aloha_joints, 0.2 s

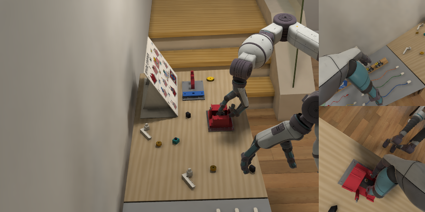R joints 142 63 -105 122 91 -82 -120, 664 -285 66, 67 0 -74, -74 3 -67, 19, tips 21 31 153, 23 85 155, 8 54 93. L joints 98 64 -12 116 74 -114 32, 614 432 350, 0 0 -100, -100 0 0, 119, tips 21 14 152, 30 -130 154, 6 -130 154. Torso joints 279. Base. Camera 872 1468 1257, 5 -84 -54, -100 -2 -7
[1.719, 1.109, -0.201, 2.031, 1.297, -1.992, 0.551, 1.00, 0.021, 0.014, 0.152, 0.030, -0.130, 0.154, 0.006, -0.130, 0.154, 2.471, 1.101, -1.834, 2.137, 1.595, -1.428, -2.091, 0.16, 0.021, 0.031, 0.153, 0.023, 0.085, 0.155, 0.008, 0.054, 0.093, 0.279, 0.000, 0.000, 0.000]

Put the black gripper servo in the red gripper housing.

[1.719, 1.109, -0.201, 2.031, 1.297, -1.992, 0.551, 1.00, 0.021, 0.014, 0.152, 0.030, -0.130, 0.154, 0.006, -0.130, 0.154, 2.461, 1.093, -1.835, 2.126, 1.587, -1.419, -2.094, 0.15, 0.021, 0.032, 0.153, 0.023, 0.084, 0.155, 0.008, 0.054, 0.093, 0.279, 0.000, 0.000, 0.000]
